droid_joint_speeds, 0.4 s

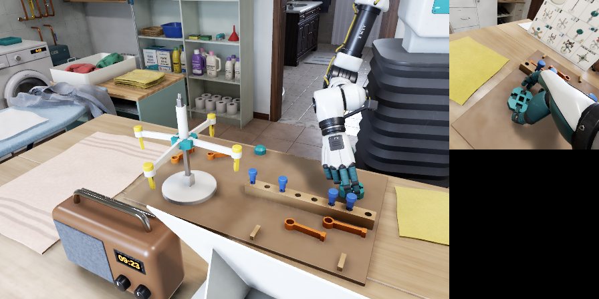R joints 4 16 102 30 -67 8, 475 -251 38, -1 31 -95, 100 1 0, 70, tips 15 4 124, 24 89 126, 6 89 125, -10 40 66, -21 39 60. Torso joints 463. Base. Camera 1239 -383 553, -84 -22 -49, -24 97 -4

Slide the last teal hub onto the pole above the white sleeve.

[0.00, -0.01, -0.08, 0.01, 0.07, -0.05, 0.27, 0.000, 0.000, 0.000, 0.000, 0.000, 0.000, 0.000, 0.000, 0.000, 0.000, 0.000, 0.000, 0.000, 0.000, 0.000, 0.000, 0.000, 0.000, 0.000]
